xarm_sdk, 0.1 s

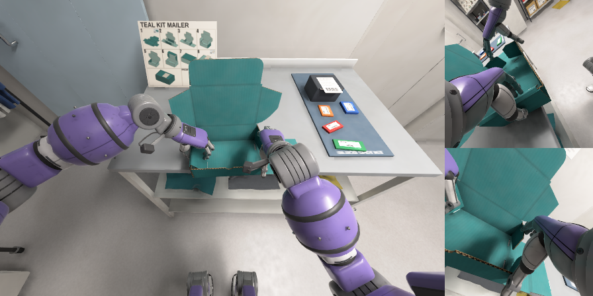R 445 -129 891, 21 -2 -98, 97 -6 22, 96, tips 14 -31 114, 21 113 121, 4 114 124, -13 114 120. L 445 85 870, 6 6 -100, -11 99 6, 35, tips 15 -22 124, 24 -72 125, 7 -73 125, -10 -41 65. Base. Head 0 54. Camera 150 0 1326, 58 0 -81, 0 -100 0
right.set_servo_cartesian([445.4, -128.5, 890.6, 167.6, 0.5, 86.3])
right.set_gripper_position(850)
right.move_thumb(14.5, -30.9, 113.7)
right.move_index(21.5, 112.9, 121.2)
right.move_middle(3.7, 114.5, 124.0)
right.move_ring(-13.3, 114.1, 119.7)
left.set_servo_cartesian([445.5, 85.3, 870.2, 176.8, 3.9, -174.0])
left.set_gripper_position(312)
left.move_thumb(15.1, -22.1, 124.2)
left.move_index(24.1, -71.8, 125.0)
left.move_middle(6.6, -73.0, 124.9)
left.move_ring(-10.0, -40.7, 64.7)
base.move(0.0, 0.0, 0.0)
head.move(0.0, 54.5)

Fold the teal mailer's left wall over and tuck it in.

right.set_servo_cartesian([445.3, -128.3, 890.4, 167.6, 0.5, 86.3])
right.move_thumb(14.4, -30.5, 113.5)
right.move_index(21.4, 113.1, 121.6)
right.move_middle(3.8, 114.6, 124.8)
right.move_ring(-13.4, 114.2, 119.6)
left.set_servo_cartesian([445.4, 85.5, 869.8, 176.7, 3.9, -174.0])
left.set_gripper_position(307)
left.move_thumb(15.3, -22.5, 124.1)
left.move_index(23.3, -70.4, 124.9)
left.move_ring(-10.0, -40.7, 64.5)
base.move(-0.1, -0.1, 0.0)
head.move(0.2, 54.4)
